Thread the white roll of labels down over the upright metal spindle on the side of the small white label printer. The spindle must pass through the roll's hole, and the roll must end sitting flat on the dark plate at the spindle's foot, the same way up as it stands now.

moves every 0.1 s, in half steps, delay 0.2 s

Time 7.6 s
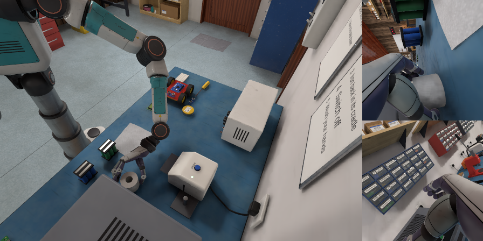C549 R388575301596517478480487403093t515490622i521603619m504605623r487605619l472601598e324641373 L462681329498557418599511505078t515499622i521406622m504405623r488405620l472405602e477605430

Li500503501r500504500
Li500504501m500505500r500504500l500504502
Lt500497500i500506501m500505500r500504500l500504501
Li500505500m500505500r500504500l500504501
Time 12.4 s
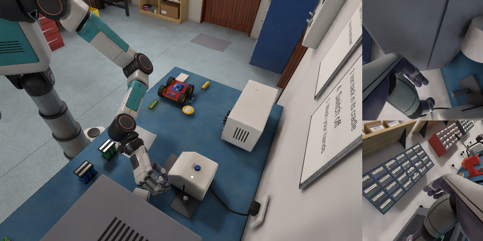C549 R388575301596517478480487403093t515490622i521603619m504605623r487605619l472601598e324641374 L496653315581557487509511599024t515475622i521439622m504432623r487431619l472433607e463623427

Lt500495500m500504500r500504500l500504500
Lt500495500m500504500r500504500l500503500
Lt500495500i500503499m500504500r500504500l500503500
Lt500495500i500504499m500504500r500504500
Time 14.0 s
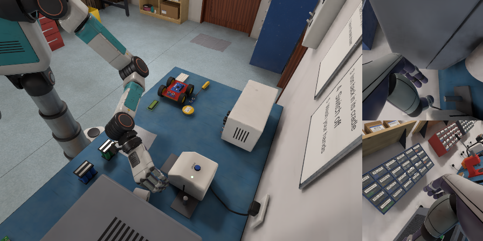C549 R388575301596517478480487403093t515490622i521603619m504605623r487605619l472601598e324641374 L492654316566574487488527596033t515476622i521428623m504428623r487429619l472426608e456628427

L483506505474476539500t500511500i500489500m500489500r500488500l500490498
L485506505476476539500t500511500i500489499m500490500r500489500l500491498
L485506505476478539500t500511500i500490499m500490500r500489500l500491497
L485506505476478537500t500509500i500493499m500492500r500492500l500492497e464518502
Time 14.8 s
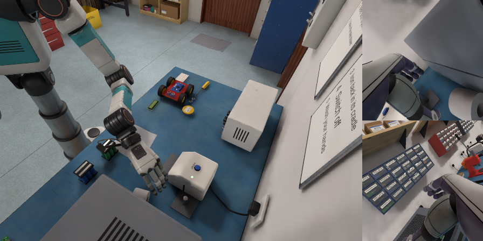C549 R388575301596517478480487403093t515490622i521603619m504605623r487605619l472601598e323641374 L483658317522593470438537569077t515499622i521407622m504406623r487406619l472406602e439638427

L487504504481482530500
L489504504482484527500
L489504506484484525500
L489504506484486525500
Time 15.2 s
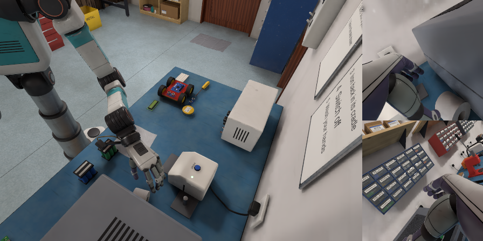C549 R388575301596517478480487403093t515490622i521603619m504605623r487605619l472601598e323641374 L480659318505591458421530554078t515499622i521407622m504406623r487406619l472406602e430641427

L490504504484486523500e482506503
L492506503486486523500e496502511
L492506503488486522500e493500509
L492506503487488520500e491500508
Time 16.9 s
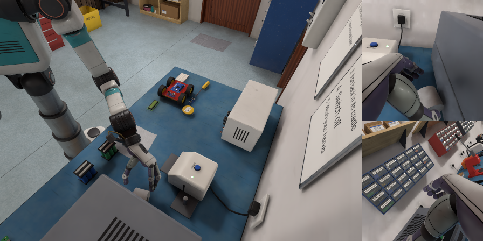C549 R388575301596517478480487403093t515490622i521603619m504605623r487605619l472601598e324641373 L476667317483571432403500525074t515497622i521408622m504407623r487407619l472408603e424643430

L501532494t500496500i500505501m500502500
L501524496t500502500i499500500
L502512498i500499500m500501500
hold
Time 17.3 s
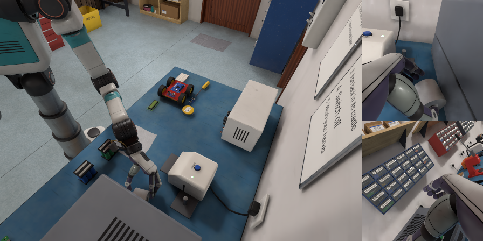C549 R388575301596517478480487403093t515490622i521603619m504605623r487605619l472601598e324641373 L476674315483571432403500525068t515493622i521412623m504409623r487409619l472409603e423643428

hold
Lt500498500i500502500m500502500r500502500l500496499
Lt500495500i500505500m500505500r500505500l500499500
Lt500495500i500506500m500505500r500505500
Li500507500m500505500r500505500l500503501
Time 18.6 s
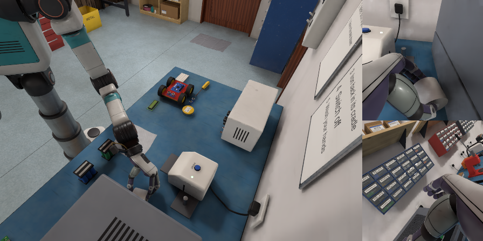C549 R388575301596517478480487403093t515490622i521603619m504605623r487605619l472601598e324641373 L476675315483571432403500524048t515488622i521424623m504425623r487425619l472411604e423643428

Lt500490499i500505500m500501500r500501500l500506502
Lt501482497i500509499m500503499r500502500l500508502
Lt501479496i500509499m500504499r500503499l500509502
Li499510499m500505498l500510501
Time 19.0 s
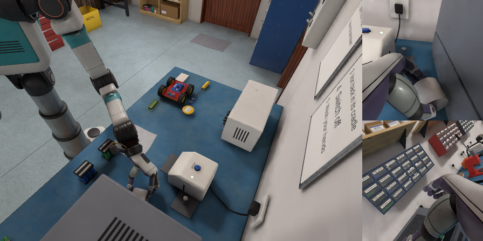C549 R388575301596517478480487403093t515490622i521603619m504605623r487605619l472601598e324641373 L476675315483571432403500525046t516486622i521426623m504425623r487426620l472418606e423643428

Lt500480496i499512499m500507499l500509501
L500498500498502500500m501507498
L499486506498504500500i500512498r501503500
L498474514502508498500
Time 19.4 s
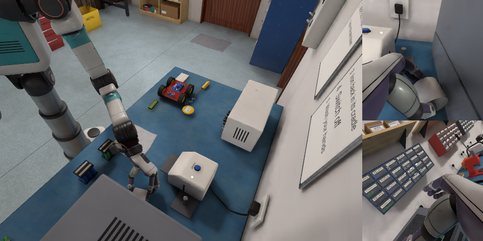C549 R388575301596517478480487403093t515490622i521603619m504605623r487605619l472601598e324641373 L476674315482571431403500526045t516486622i521426623m504426623r487426619l472430608e423643428

L492474522505522493500
L480480526506536489500
L472484527506542489500
L468490528508542486500
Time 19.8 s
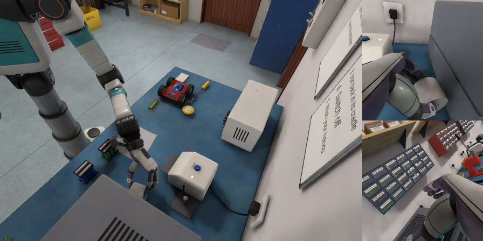C549 R388575301596517478480487403093t515490622i521603619m504605623r487605619l472601598e324641373 L474670319476574437409504540045t515486622i521426623m504426623r488426620l472430608e433640437

L470494526508540486500e587444544
L475494521506538489500e587440532
L485496517507536491500e578440517
L490498512507534491500
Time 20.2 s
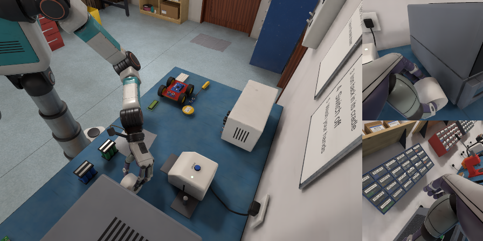C549 R388575301596517478480487403093t515490622i521603619m504605623r487605619l472601598e324641373 L466669326465581452428510569045t515486622i521426623m504426623r488426620l472430608e451628446

L493498509507532491500
L497498509507530491500
L499498506505528491500
L501498504505528491500
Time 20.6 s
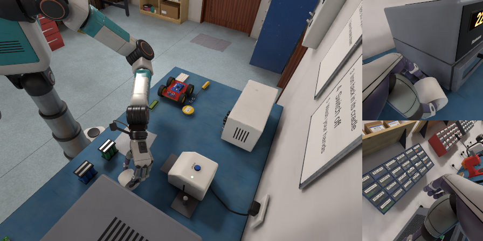C549 R388575301596517478480487403093t515490622i521603619m504605623r487605619l472601598e323641374 L465669328461585464445510583045t515486622i521426623m504426623r488426620l472430608e466615446

L503496504505528491500
L505496503505526491500
L505498503507526493500
L503498504505526493500
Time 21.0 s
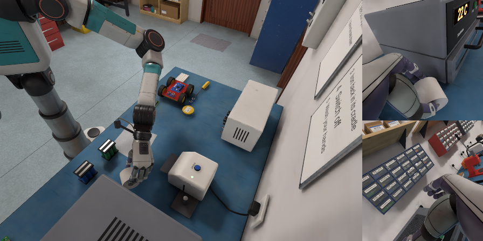C549 R388575301596517478480487403093t515490622i521603619m504605623r487605619l472601598e323641374 L465669329461589475465510593045t515486622i521426623m504426623r488426620l472430608e477602441

L503496504505524491500
L498496502505524491500
L498498502505524493500
L498498502505524493500
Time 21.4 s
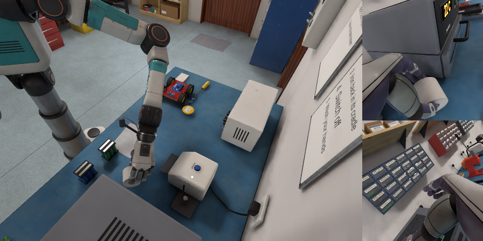C549 R388575301596517478480487403093t515490622i521603619m504605623r487605619l472601598e324641374 L466669330463592486484508598045t515486622i521426623m504426623r488426620l472430608e481596436

L496498503505524493500
L495500505505522493500
L495500505503520493500
L496500503503520493500
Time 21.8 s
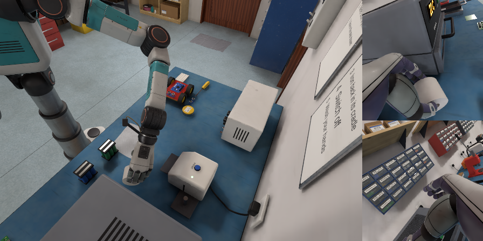C549 R388575301596517478480487403093t515490622i521603619m504605623r487605619l472601598e324641374 L465669331467594497503505600045t515486622i521426623m504426623r488426620l472430608e481597433

L494502503505520493500
L494502503503518493500
L494506503503516495500
L494510503503514495500
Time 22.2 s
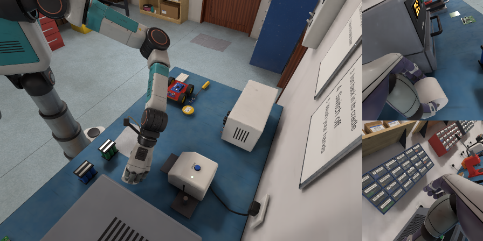C549 R388575301596517478480487403093t515490622i521603619m504605623r487605619l472601598e324641374 L465670332472596504518502598045t515486622i521426623m504426623r488426620l472430608e481599431

L496512501501510496500t501479496i500511499m500505499r500504499
L498514500
L500514500
L500512502
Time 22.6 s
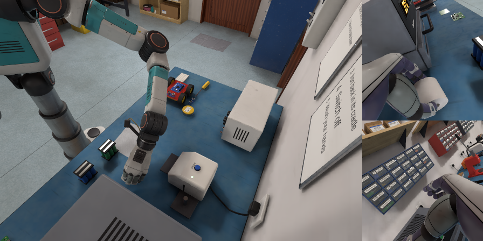C549 R388575301596517478480487403093t515490622i521603619m504605623r487605619l472601598e324641374 L464673333475596507525500597045t516486622i521426623m504426623r488426620l472430608e480601429

L500506500
hold
hold
L500498500
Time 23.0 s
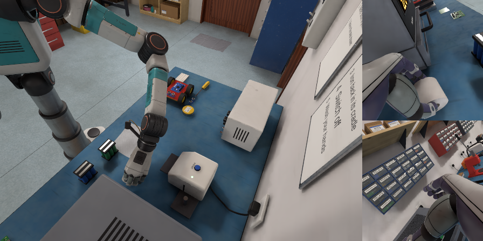C549 R388575301596517478480487403093t515490622i521603619m504605623r487605619l472601598e324641374 L464674332475597507525500597045t516486622i521426623m504426623r488426619l472430608e480602428

hold
L500500500
hold
Lt501482496i500509498r500502500
Lt500492499i500504500m500502500r500501500
Lt500501500i500499500m500499500r500500499
Lr500499500l500499500
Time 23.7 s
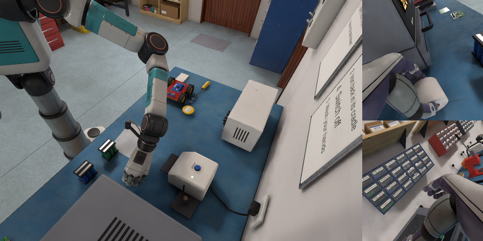C549 R388575301596517478480487403093t515490622i521603619m504605623r487605619l472601598e324641374 L464674332475596507525500597045t516486622i522426623m504426623r488426620l472430608e480602428

Lt500501500m500499500l500498500
Lt500501500i500499500m500499500r500499500l500498500
Lt500502500i500498500m500498500r500498500l500497500
Lt499505500i500493500m500494500r500493500l500493499
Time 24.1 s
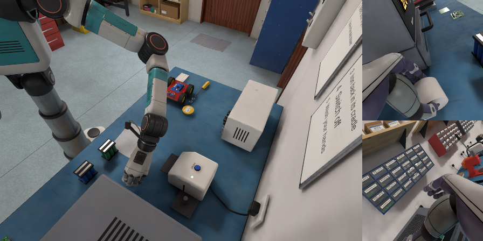C549 R388575301596517478480487403093t515490622i521603619m504605623r487605619l472601598e324641374 L464674332475596507525500597049t516488623i522424623m504424623r488425620l472428608e480602428

Lt499506500i500489500m500491500r500490500l500488498
Lt499508499i500489499m500489499r500488500l501488497
Lt500507500i500491499m500490500r500490500l500488496
Lt500503500m500494500l500492497
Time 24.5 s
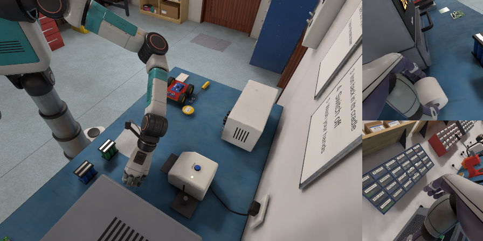C549 R388575301596517478480487403093t515490622i521603619m504605623r487605619l472601598e324641374 L464674332475596507525500597066t515495622i522413623m504415623r488414620l472417606e480602428

hold
L498484502500496500500t500502500i499496499m500496500r500496500l500495498
L499468504498492502500t500506500i500494499m500493500r500493500l500494497
L501468506497482505500t500507499i500493498m500492500r500492500l500494497
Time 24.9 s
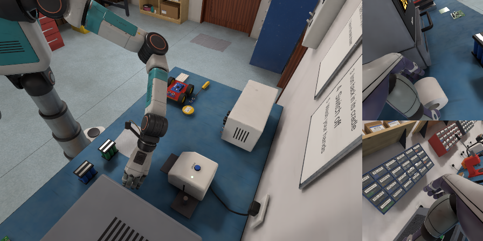C549 R388575301596517478480487403093t515490622i521603619m504605623r487605619l472601598e324641374 L464672333474596506523500597077t515499622i521407622m504407623r487406620l472407603e480601429

L501480508497470507500
L504490510497464507500t500502500
L504492511495464507500
L502494512495466507500
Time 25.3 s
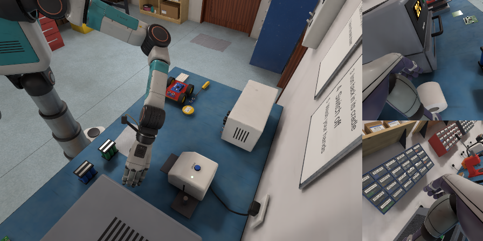C549 R388575301596517478480487403093t515490622i521603619m504605623r487605619l472601598e324641374 L464668334470595499503503600089t515505622i521401620m504400623r487400620l472402600e483594435

L500496510495468507500
L499496508495468507500
L499496508497468507500
L499498508497470507500
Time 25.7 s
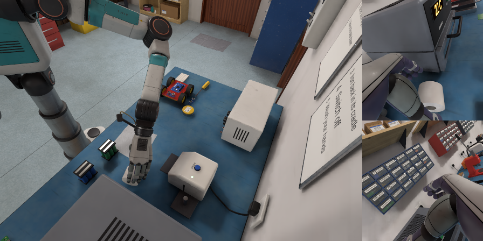C549 R388575301596517478480487403093t515490622i521603619m504605623r487605619l472601598e323641374 L465667336467594487478506597090t515505622i521401620m504400623r487400620l472402600e483591440

L501500506495470505500
L501500506497470505500
L501498506497472505500
L501498506497472505500
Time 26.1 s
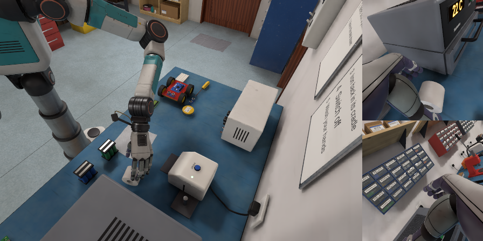C549 R388575301596517478480487403093t515490622i521603619m504605623r487605619l472601598e323641374 L465666337467591476455507589090t515505622i521401620m504400623r487400620l472402600e476600448

L499500506497472505500
L499500504497474505500
L499500504497474505500
L498498502497474505500
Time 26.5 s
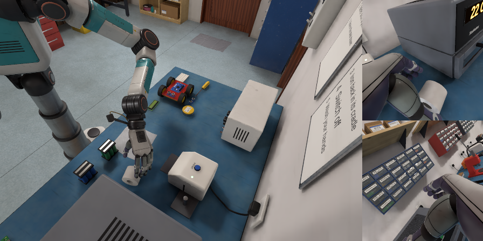C549 R388575301596517478480487403093t515490622i521603619m504605623r487605619l472601598e323641374 L465666337470589467437507577090t515505622i521401620m504400623r487400620l472402600e465612454

L499498504497474505500
L498498502497474505500
L498500502497474505500
L498498502495474505500
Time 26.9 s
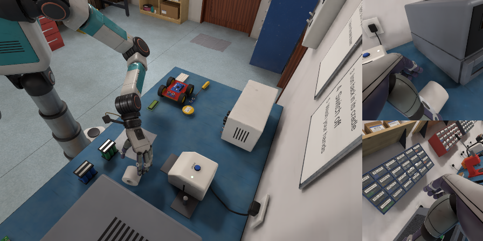C549 R388575301596517478480487403093t515490622i521603619m504605623r487605619l472601598e324641374 L465666338474587459422506563090t515505622i521401620m504400623r487400620l472402600e453622456

L498500502497474505500
L498500502497474505500e452530492
L498498500497474505500
L498498502497476505500
